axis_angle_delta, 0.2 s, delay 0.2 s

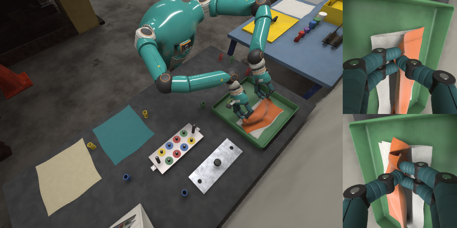R 717 -89 60, 65 1 -76, -76 -1 -65, 0, tips 0 -3 141, 12 8 145, -12 7 145. L 712 102 56, 65 1 -76, 76 1 65, 0, tips 0 3 142, 12 -6 144, -12 -8 145. Base. Camera 802 -612 777, -42 30 -86, 64 76 -5

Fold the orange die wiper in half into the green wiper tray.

right position: -1.7 0.0 -2.0; rotation: 0.08 1.00 0.02 2.2; thumb: 0.0 1.8 -1.1; index: 0.0 -1.8 -0.9; middle: 0.0 -1.7 -0.8
left position: -1.7 0.1 -2.1; rotation: 0.05 1.00 0.01 1.7; gripper: 0.1; thumb: 0.0 -2.0 -1.2; index: 0.0 1.7 -0.8; middle: 0.0 1.9 -0.9
base: 0.0 0.0 0.0
